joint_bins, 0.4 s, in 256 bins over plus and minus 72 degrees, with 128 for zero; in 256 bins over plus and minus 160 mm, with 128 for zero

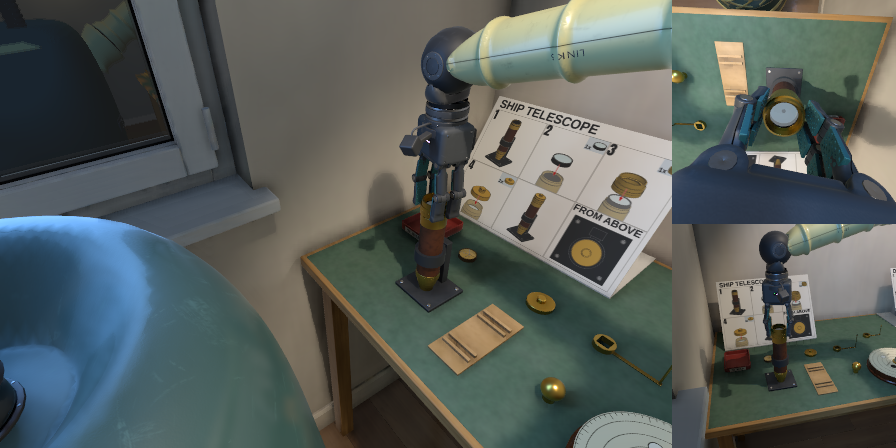R joints 123 20 69 107 119 74 107, 629 80 994, -1 0 -100, 50 86 0, 48. Torso joints 530. Base. Camera 97 -186 1362, 59 56 -58, 66 -75 -5

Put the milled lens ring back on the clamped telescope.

133 126 122 128 133 123 165 88 128 128 128 128
